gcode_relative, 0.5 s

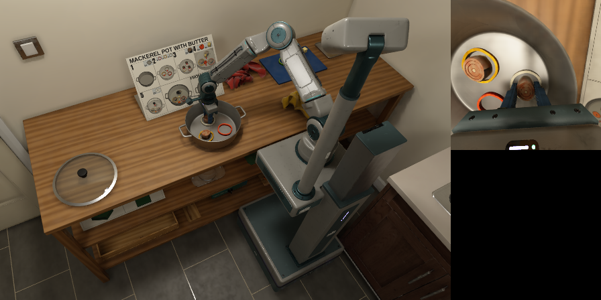R 473 306 27, 0 0 -100, 100 1 0, 34. Base. Camera -474 727 1207, 51 -28 -81, -44 -90 3

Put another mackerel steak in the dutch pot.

G91 G1 X-0.7 Y-0.4 Z1.9 A0.0 B0.0 C-0.5 S51.7
